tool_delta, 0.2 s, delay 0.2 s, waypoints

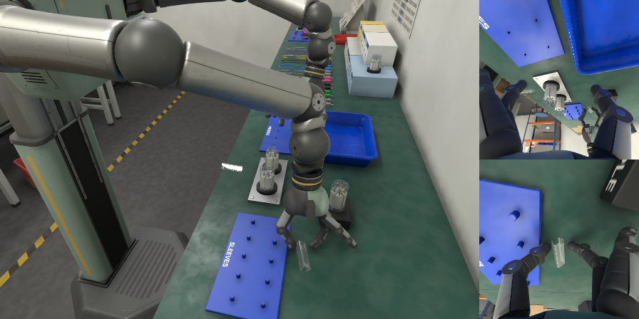R 124 547 446, 0 98 -21, 100 0 0, 26, tips 0 -22 145, 23 96 135, 0 21 146, -23 103 129. L 169 462 813, -23 93 -30, 80 0 -60, 105, tips 0 62 145, 23 -102 129, 0 -61 147, -23 -102 129. Base. Camera 568, -2 58 81, 100 3 0

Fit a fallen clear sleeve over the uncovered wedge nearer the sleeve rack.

R501500502500500500501t500500501i500504496m500500501r500500500 L500500500500500500501t500500500i500500500m500499500r500500500 B500500500
